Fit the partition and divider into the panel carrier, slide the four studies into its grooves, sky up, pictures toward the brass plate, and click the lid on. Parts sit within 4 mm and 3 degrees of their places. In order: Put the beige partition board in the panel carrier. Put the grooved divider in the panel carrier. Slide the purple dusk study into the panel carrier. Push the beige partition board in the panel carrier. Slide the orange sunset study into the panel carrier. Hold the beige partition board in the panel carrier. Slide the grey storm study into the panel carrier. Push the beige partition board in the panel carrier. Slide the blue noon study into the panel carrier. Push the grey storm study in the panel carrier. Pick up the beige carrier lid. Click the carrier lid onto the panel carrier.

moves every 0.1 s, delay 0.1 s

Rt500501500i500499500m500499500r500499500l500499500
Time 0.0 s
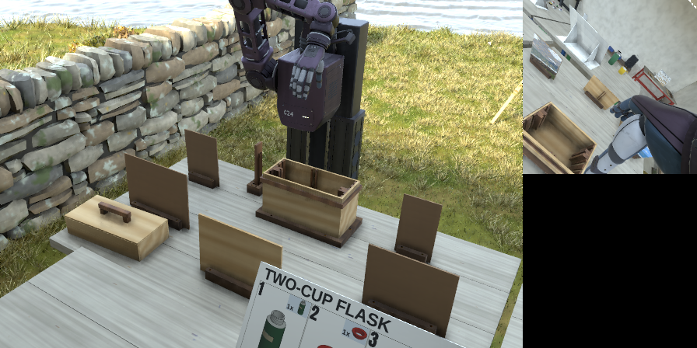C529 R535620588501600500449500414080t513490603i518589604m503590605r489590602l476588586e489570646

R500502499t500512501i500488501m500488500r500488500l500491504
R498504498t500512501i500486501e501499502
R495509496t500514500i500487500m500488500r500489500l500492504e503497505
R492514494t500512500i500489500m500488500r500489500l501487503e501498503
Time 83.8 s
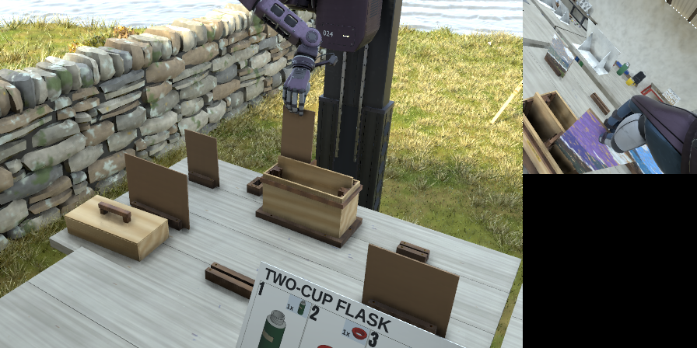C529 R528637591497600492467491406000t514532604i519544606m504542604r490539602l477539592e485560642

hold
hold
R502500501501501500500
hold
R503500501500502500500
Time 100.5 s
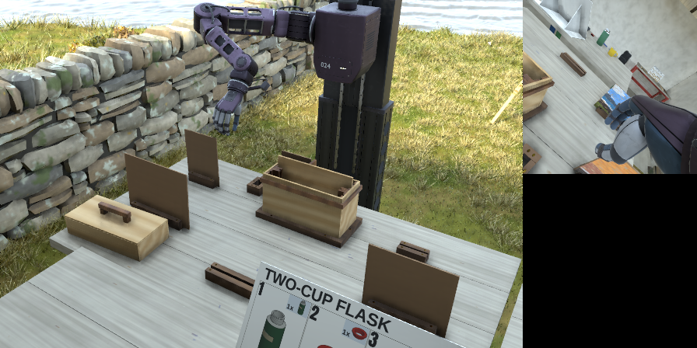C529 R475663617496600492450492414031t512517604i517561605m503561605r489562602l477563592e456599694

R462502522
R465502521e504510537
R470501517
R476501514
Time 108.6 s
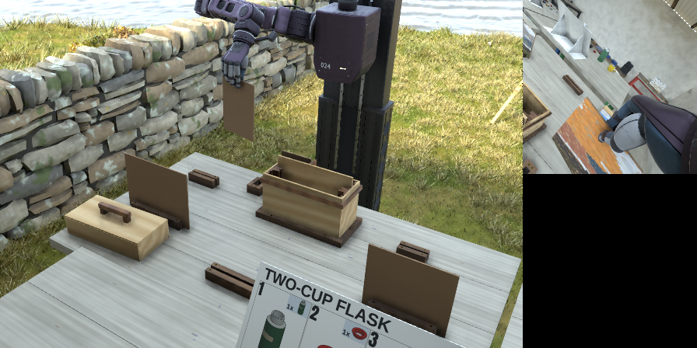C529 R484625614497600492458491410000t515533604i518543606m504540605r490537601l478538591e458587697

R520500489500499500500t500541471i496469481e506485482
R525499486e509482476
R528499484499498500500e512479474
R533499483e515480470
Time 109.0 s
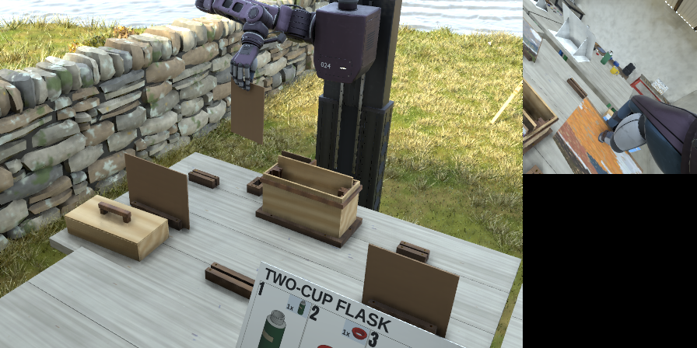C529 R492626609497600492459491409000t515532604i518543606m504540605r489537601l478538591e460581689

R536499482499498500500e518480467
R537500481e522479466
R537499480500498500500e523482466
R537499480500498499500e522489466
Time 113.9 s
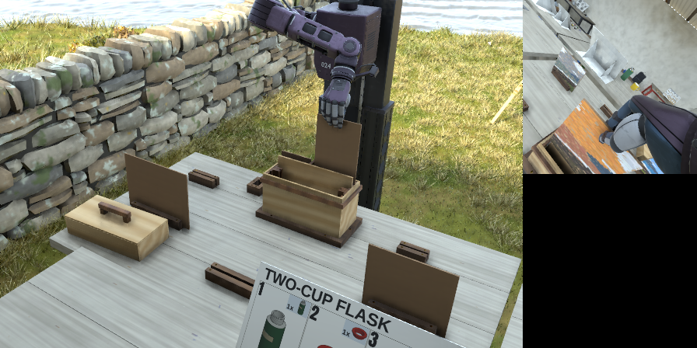C529 R553639573498600490463490407000t514532604i518543606m506541605r491539602l478538591e504581632

R501503501r500495497e497510498
R501502500e499507498
hold
hold
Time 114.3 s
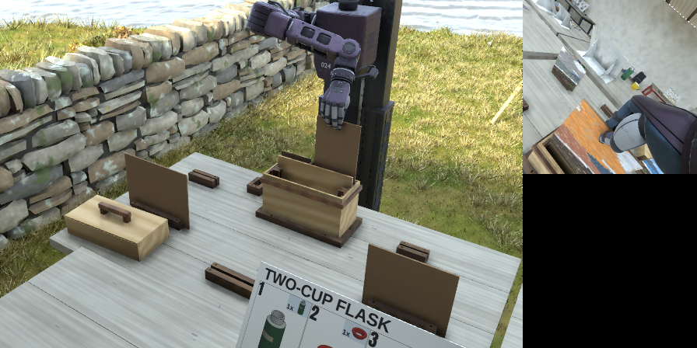C529 R553640573498600490463491407000t514532604i518543606m506541605r489538602l478538591e503585631

R501499501r502494497
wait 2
R501500501
R501501501
R501502501
hold
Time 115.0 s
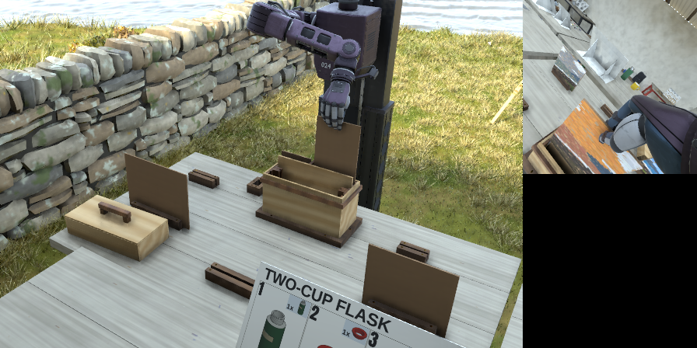C529 R553640573498600490463490407000t514532604i518543606m506541605r490538602l478538591e503585631

R501501501
R501501501
hold
hold
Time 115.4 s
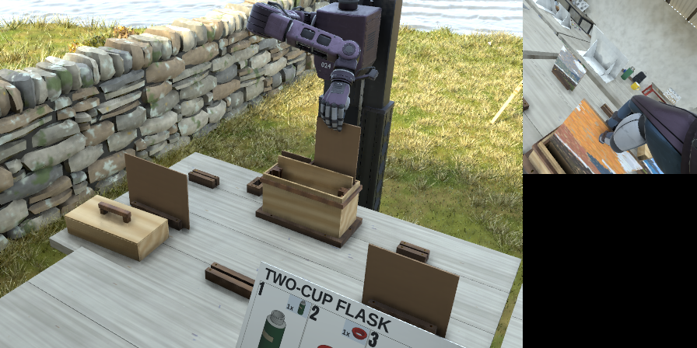C529 R553641574498600490463491407000t514532604i518543606m506541605r490538602l478538591e503585631

Rt501541471m499489493
hold
hold
R501501500
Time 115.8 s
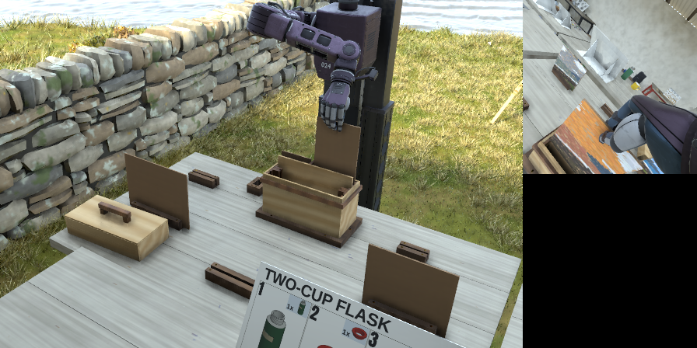C529 R553641574498600490463491407000t514532604i518543606m503541605r490538602l478538591e503585631

R501502500t502541472m502490494
R501504500
R501505501
R501507501
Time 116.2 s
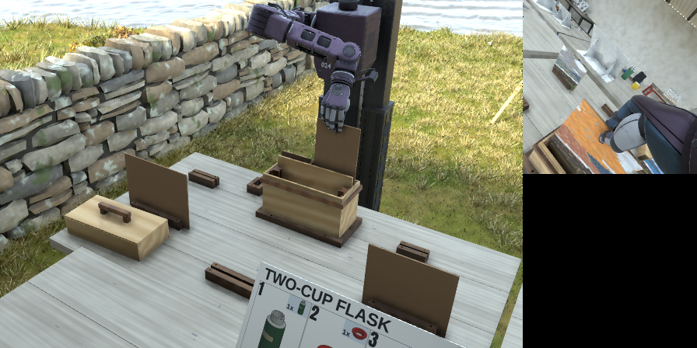C529 R553642573498600490463491407000t514532604i518543606m502540605r490538602l478538591e503586631

R500507500
R500505500
R501502500
hold
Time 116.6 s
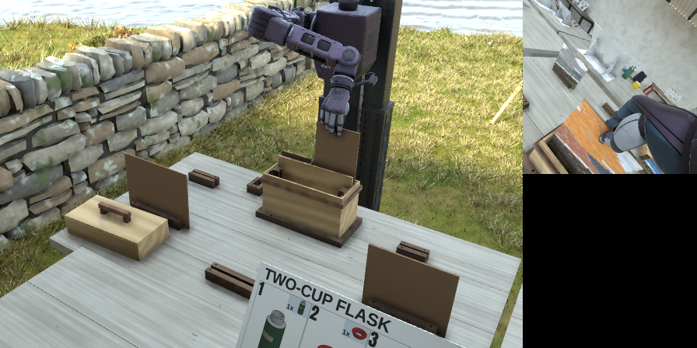C529 R553645573498600490463491407000t514532604i518543606m502540605r490538602l478538591e503588630

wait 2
R500501501
R500507501e499507500
R501515501e500515500
R501522500e500522500
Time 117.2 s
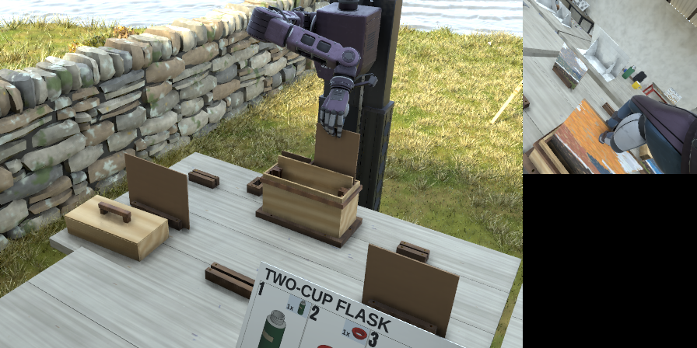C529 R553646573498600490463490407000t514532604i518543606m502540605r490538602l478538591e503589630

R501525500e500524500
R501526501e500525500
R501525501e500524500
R501523501e500523500
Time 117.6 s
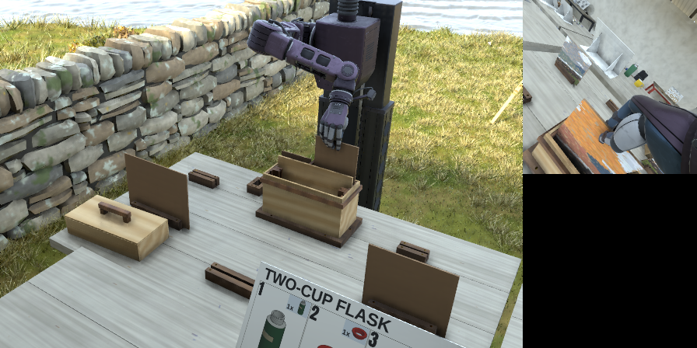C529 R553657573499600490463491407000t514532604i518543606m502540605r490538602l478538591e503599630

R501521500t500541472m503490494r501495497e499522500
R501519500e499519500
R500517500e499517501
R500516501e499518501
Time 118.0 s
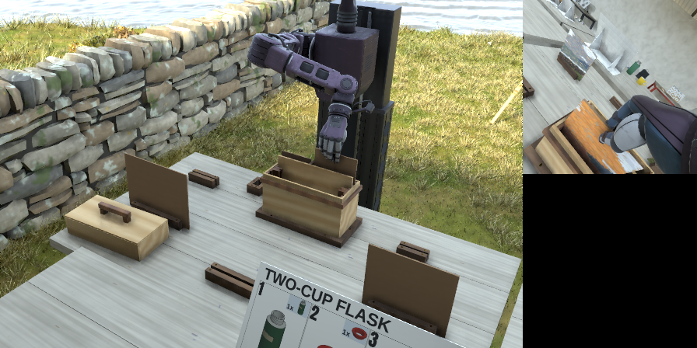C529 R553666573499600490463491407000t513532604i518543606m502540605r490538602l478538591e503608630

R501513501e499516502
R501507501
hold
hold
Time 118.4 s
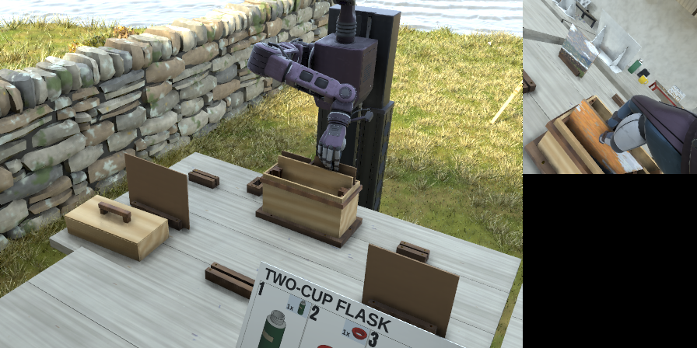C529 R553672573499600491463491407000t513532604i518543606m502541605r490539602l478538591e503614630

hold
hold
R501502500
R501503500
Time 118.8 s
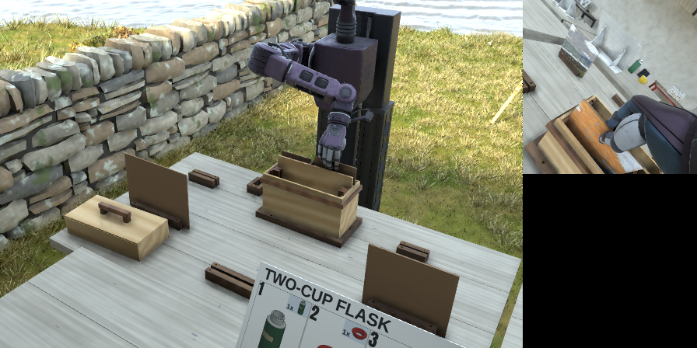C529 R553671573498600490463491407000t513532604i518543606m502541605r490539602l478538591e503614630

R501504501
R501504501
hold
hold
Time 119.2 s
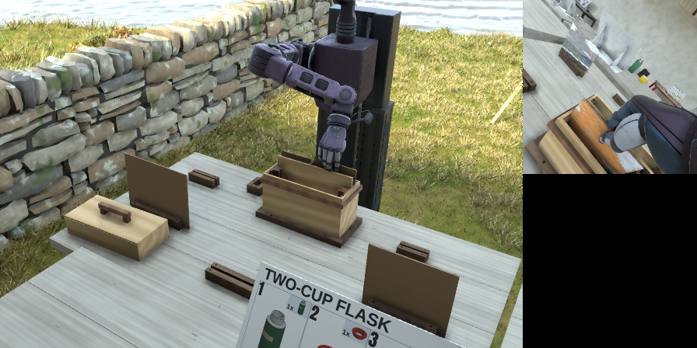C529 R553673573498600490463490407000t513532604i518543606m502540605r490538602l478538591e503615630

Rt500533482i497476487m502491495r500497498l500500501
Rt498512496i499491497m501497499r500499499l500500501
Rt500499500i500501500m499501500r500501500l500501500
Rt500498500i500504501m499503500r500503500l499503499
Rt500497499i500508501m499506500r500506500l499505499
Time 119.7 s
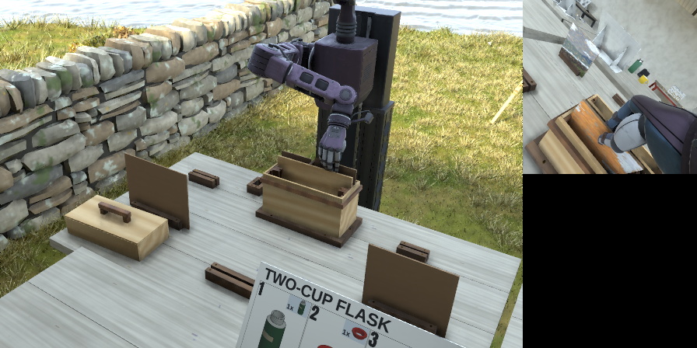C529 R553673573498600490463490407000t514530605i518543606m503540605r490539602l478539591e503615630

R500501501t499494499i500509499m499513500r500513501l499513501
Ri500511499m500515501r500511500l500509501
Rt499499500i500506498m500515501l499508501
Ri500502500m501513503r500506501l500505500
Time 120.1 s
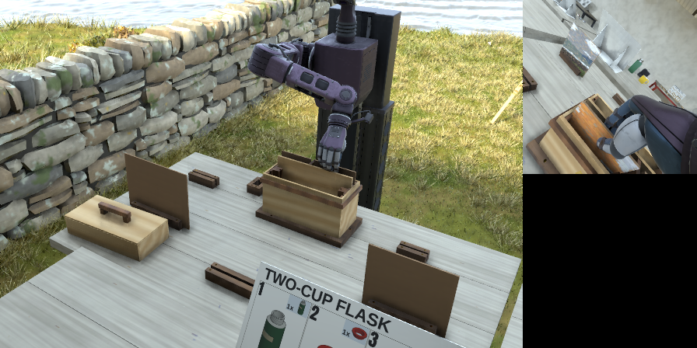C529 R553673574498600490463490407012t513524604i518551606m502547602r490548601l477549592e503615630

Rt499503500m501512503r500505501
R500502498m502510504r499505501
R500502498t500501500m501510504r499505502
R500501499m501510505r499505502
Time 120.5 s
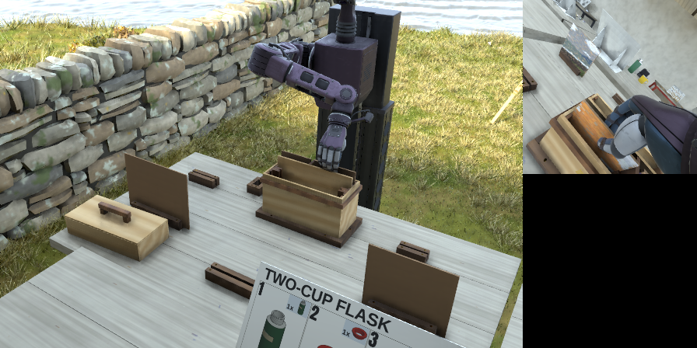C529 R553673574498599490463490408013t512526604i518553606m504552602r490551601l477554592e503615630

R500499499r499505502
R500498498m500509505r499505501
R500494498m500508504
R500491499
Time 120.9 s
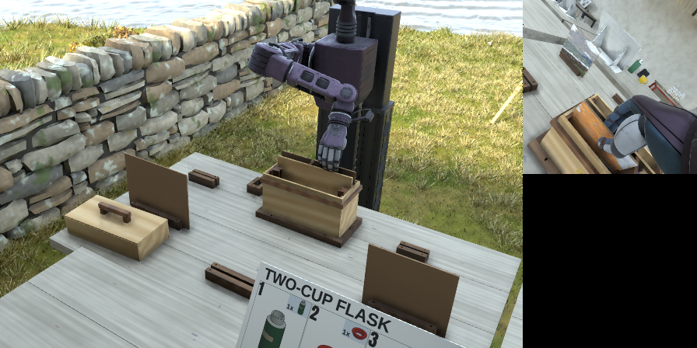C529 R554672574498600490463490407014t513526604i518553606m504554605r489554603l477554592e503614630

R500489499m500506502r501498500
R500488499m500502501r501497499
R498485498500501500500m499494498r501497499
R495481495500503500500m499492497
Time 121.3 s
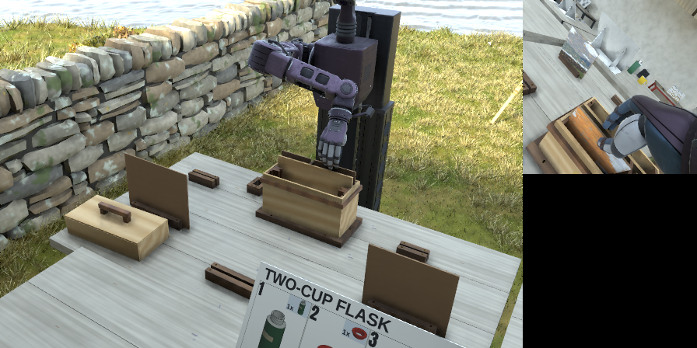C529 R553668574498600490463491407018t513526604i518553606m504561608r489555603l477554592e503612631

R491483489501505500500r500499500
R488488484501507501500
R489493486501507501500
R492496490500505501500
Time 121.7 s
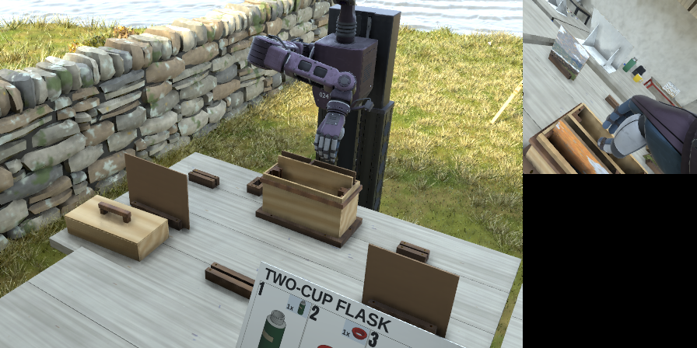C529 R549662570498600492457491410014t513526604i518553606m503553605r490553602l477554592e503609631

hold
R499499499
hold
hold
B501502500
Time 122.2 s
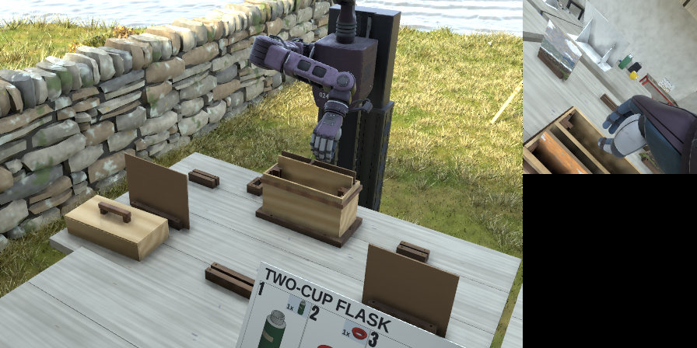C529 R547661567496600492453491412014t513526604i518553606m503553605r490553602l477554592e504609631

B503509500
B506518500
B509527500
B512536500
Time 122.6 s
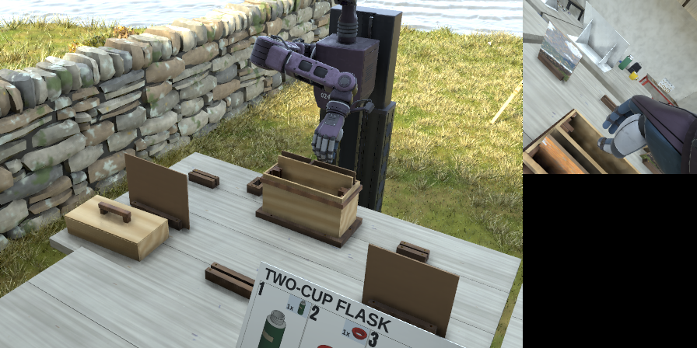C529 R549660565497600492453491412014t513526604i518553606m503553605r490553602l477554592e507609628

B515544500
B518551500
B520556500
B521561500
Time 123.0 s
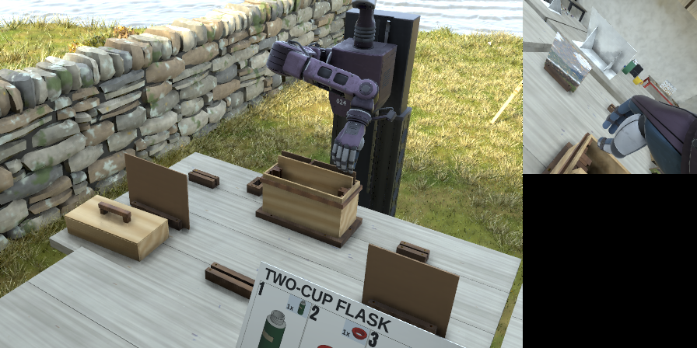C529 R562660550496600492453491412014t513526604i518553606m503553605r490553602l477554592e519609613

B521563500
B522566500
B523566500
B522563500
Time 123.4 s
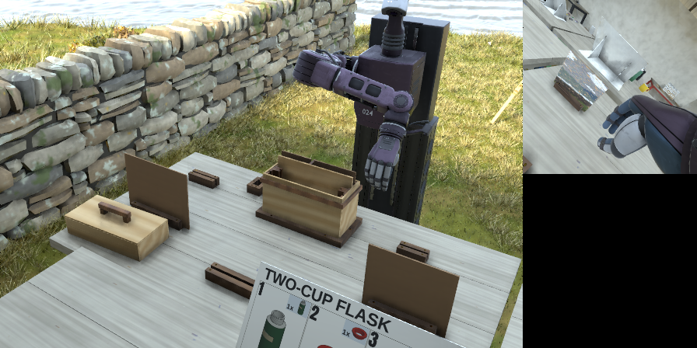C529 R580660527497600492453491412014t513526604i518553606m503553605r490553602l477554592e537609591

B521561500
B519556500
B517551500
B515543500
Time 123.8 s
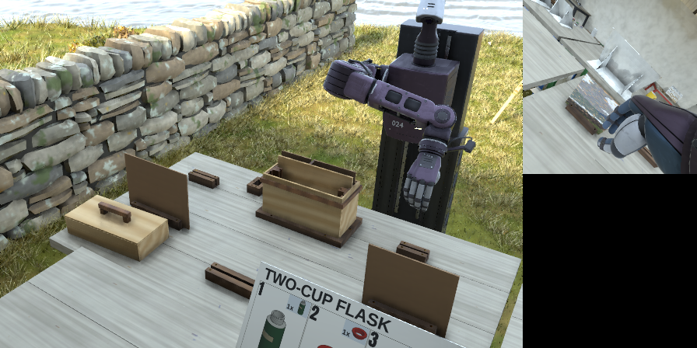C529 R598661505496600492453491412014t513526604i518553606m503553605r490553602l477554592e555609570

B513537500
B510528500
B506519500
B503509500
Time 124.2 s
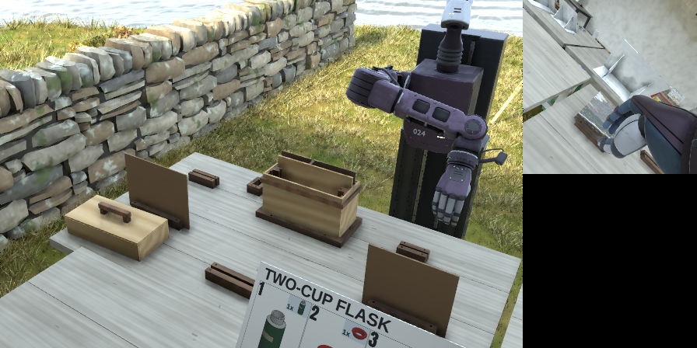C529 R609661492496600492453491412014t513526604i518553606m503553605r490553602l477554592e566609557

hold
hold
hold
hold
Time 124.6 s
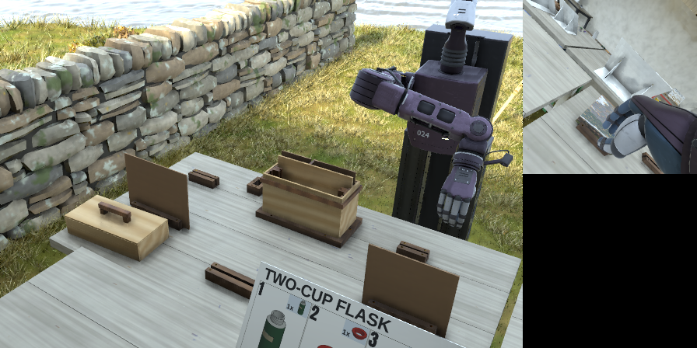C529 R610660491496600492453491412014t513526604i518553606m503553605r490553602l477554592e568609555

hold
hold
hold
R498500499t500491500i500508500m500508500r500509500l500509500
R494500496
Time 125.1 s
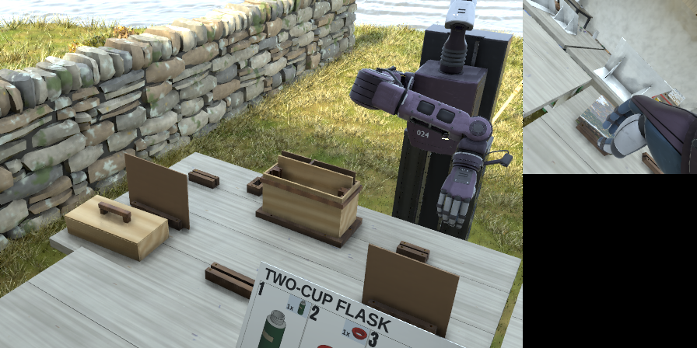C529 R610661491496600492453491412014t513526604i518553606m503553605r490553602l477554592e568609555

R488501492500501500500
R483502488r500502500e496498502
R479503485500501500500i500501500e499492503
R476502482e500489504
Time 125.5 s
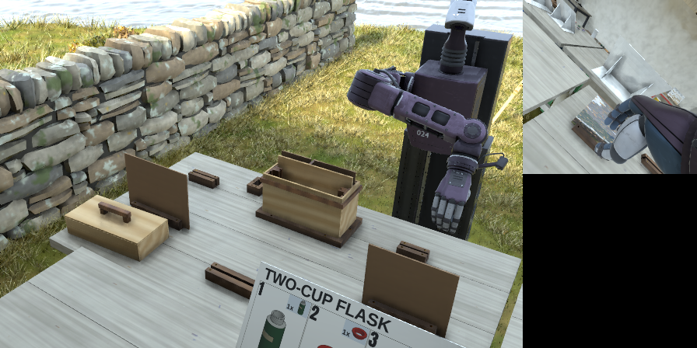C529 R606661488496600492453491412030t512518604i518560606m503561605r490562602l477563592e566609555

R474502481500502500500e499496502
R474502481
R473503481
R474503481499501501500
